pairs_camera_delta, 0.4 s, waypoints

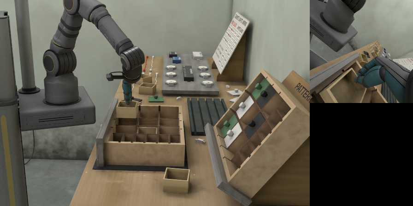R -98 -7 1493, 0 93 36, -13 -36 92, 0, tips 14 34 104, 17 44 105, 3 42 105. Base. Camera 593, 1 -95 -32

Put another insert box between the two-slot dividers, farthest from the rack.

position x=-1 y=+4 z=+0 rotation rx=+0.0 ry=-1.0 rz=-0.4 thumb thumb_x=+2 thumb_y=+38 thumb_z=-25 index index_x=-2 index_y=-23 index_z=-14 middle middle_x=+2 middle_y=-17 middle_z=-12
